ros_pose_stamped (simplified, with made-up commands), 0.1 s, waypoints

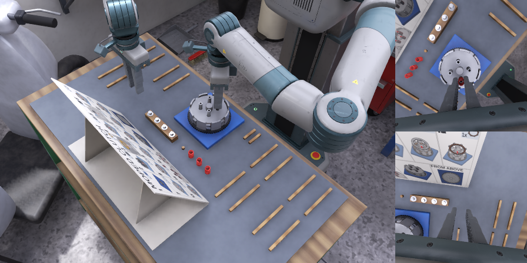R 615 -166 111, 0 0 -100, -2 -100 0, 26. L 470 44 107, 0 0 -100, -71 -71 0, 16. Camera 976 531 909, -39 -45 -81, -75 66 -1
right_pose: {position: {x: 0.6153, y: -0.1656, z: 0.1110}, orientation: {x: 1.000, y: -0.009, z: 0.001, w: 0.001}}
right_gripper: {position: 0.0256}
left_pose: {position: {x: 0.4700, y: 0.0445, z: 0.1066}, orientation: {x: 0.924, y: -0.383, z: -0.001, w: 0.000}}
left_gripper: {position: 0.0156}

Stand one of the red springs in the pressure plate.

right_pose: {position: {x: 0.6152, y: -0.1653, z: 0.1109}, orientation: {x: 1.000, y: -0.008, z: 0.001, w: 0.001}}
left_pose: {position: {x: 0.4694, y: 0.0442, z: 0.1012}, orientation: {x: 0.925, y: -0.381, z: -0.002, w: 0.000}}
left_gripper: {position: 0.0091}
